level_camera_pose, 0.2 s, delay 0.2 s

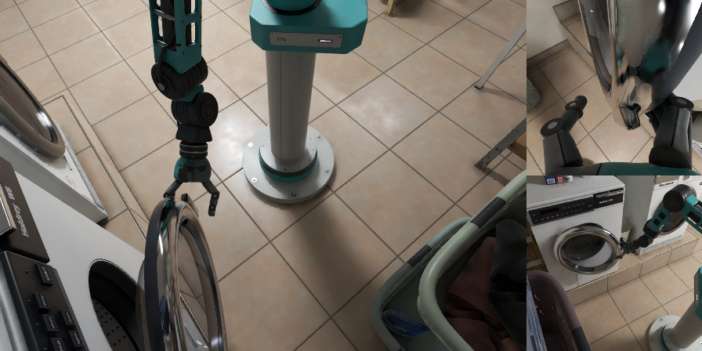R -197 636 268, -13 69 -71, -99 -15 3, 73, tips 0 -44 121, 19 44 123, 0 44 123, -19 43 123. Camera 1405, -5 87 48, 100 5 0
R451659317487569429401485503073t500500500i500500500m500500500r500500500

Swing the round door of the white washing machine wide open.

R475657321494576436401490497074i500499500
